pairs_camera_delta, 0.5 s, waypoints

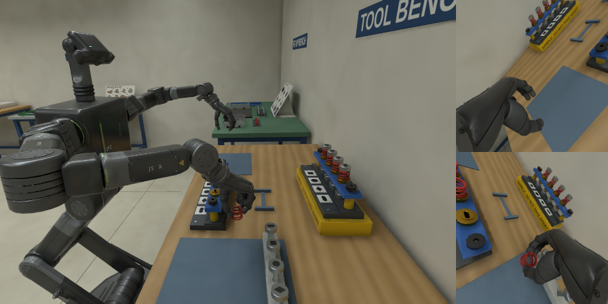R 25 164 706, 4 94 35, 87 -21 45, 26, tips 15 25 124, 24 66 125, 7 67 125, -10 43 55, -22 42 51. L -18 -127 1315, 4 94 35, -93 -9 36, 50, tips 15 -14 124, 24 -80 125, 6 -80 125, -10 -40 66, -21 -39 60. Base. Camera 1359, -4 -94 -35

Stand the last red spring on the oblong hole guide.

R: position x=-45 y=-53 z=+84 grip=-15 thumb thumb_x=+1 thumb_y=+13 thumb_z=-3 index index_x=-1 index_y=-8 index_z=-2 middle middle_x=+0 middle_y=-7 middle_z=-2 ring ring_x=+0 ring_y=+0 ring_z=+0 little little_x=+0 little_y=+0 little_z=+0 | L: position x=+0 y=+0 z=+0 rotation rx=+0.0 ry=+0.0 rz=-0.1 grip=-1 thumb thumb_x=+0 thumb_y=+0 thumb_z=+0 middle middle_x=+0 middle_y=+0 middle_z=+0 little little_x=+0 little_y=+0 little_z=+0 | base forward=+0 left=+0 turn_left=+0.0
